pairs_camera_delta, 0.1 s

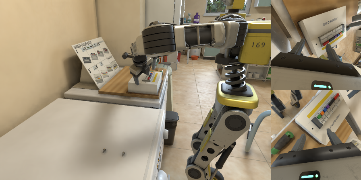R 93 -155 1164, -9 98 -17, -68 -19 -70, 72. L 36 -65 954, 10 55 83, 67 -65 35, 72. Base. Camera 1277, -1 -92 -39

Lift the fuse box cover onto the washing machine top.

R: position x=-1 y=+2 z=-5 rotation rx=+1.8 ry=-8.7 rz=+1.3 grip=-5 | L: position x=+1 y=-2 z=+4 rotation rx=-2.4 ry=-5.1 rz=-7.1 grip=-4 | base forward=+0 left=+0 turn_left=+0.0
